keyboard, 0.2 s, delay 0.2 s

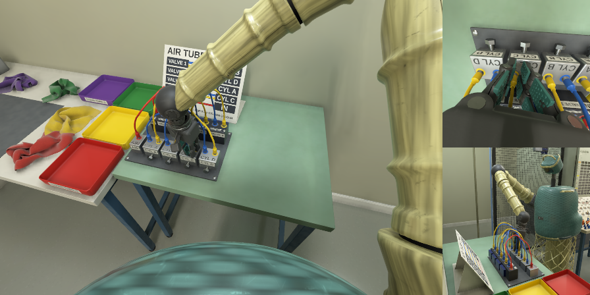R -104 545 467, 9 98 17, -88 -1 47, 13. Camera 1450, 0 76 66, 100 0 0

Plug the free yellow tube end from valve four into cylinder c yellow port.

> r6 x13
